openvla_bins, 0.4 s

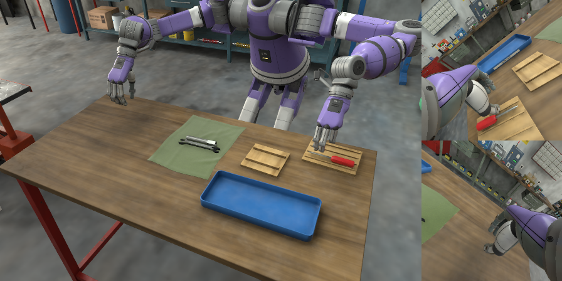R -283 -143 1099, 4 80 60, -42 56 -71, 30, tips 15 24 124, 21 70 125, 4 69 125, -12 70 122. L 326 7 947, 3 82 58, 49 -52 70, 36, tips 14 -21 124, 24 -72 125, 6 -72 125, -10 -40 66. Base. Camera 1510, -4 -80 -60

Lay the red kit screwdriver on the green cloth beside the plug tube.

128 128 128 128 128 128 79 128 128 128 128 128 128 128 128 128 128 128 128 177 135 111 132 131 128 94 128 128 128 128 128 128 128 128 128 128 128 128 128 128 128
